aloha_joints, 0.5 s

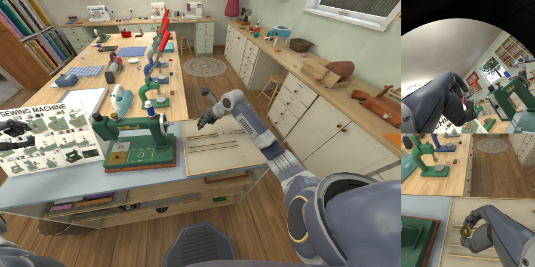R joints 34 51 -53 85 49 -82 60, 571 -107 127, -15 60 -79, 90 -25 -36, 23, tips 15 27 124, 24 65 126, 6 64 125, -10 43 55, -22 41 50. L joints 58 74 -27 7 126 -115 -94, 515 485 273, 46 -79 -41, -23 34 -91, 12, tips 17 -28 106, 17 -66 108, 6 -43 74, -10 -40 66, -21 -39 59. Torso joints 646. Base. Head -11 50. Camera 110 -14 623, 63 -13 -77, -20 -98 0
[1.008, 1.294, -0.474, 0.124, 2.206, -2.003, -1.633, 0.12, 0.017, -0.028, 0.106, 0.017, -0.066, 0.108, 0.006, -0.043, 0.074, -0.010, -0.040, 0.066, -0.021, -0.039, 0.059, 0.593, 0.891, -0.934, 1.486, 0.852, -1.433, 1.039, 0.24, 0.015, 0.027, 0.124, 0.024, 0.065, 0.126, 0.006, 0.064, 0.125, -0.010, 0.043, 0.055, -0.022, 0.041, 0.050, 0.646, 0.000, 0.000, 0.000, -0.200, 0.869]

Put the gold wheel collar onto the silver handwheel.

[1.009, 1.293, -0.474, 0.124, 2.206, -2.003, -1.633, 0.12, 0.017, -0.028, 0.106, 0.017, -0.066, 0.108, 0.006, -0.044, 0.073, -0.010, -0.040, 0.066, -0.021, -0.039, 0.059, 0.599, 0.825, -0.836, 1.505, 0.972, -1.442, 1.199, 0.08, 0.016, 0.041, 0.121, 0.023, 0.057, 0.124, 0.006, 0.060, 0.123, -0.010, 0.043, 0.055, -0.022, 0.041, 0.050, 0.646, 0.000, 0.000, 0.000, -0.199, 0.869]
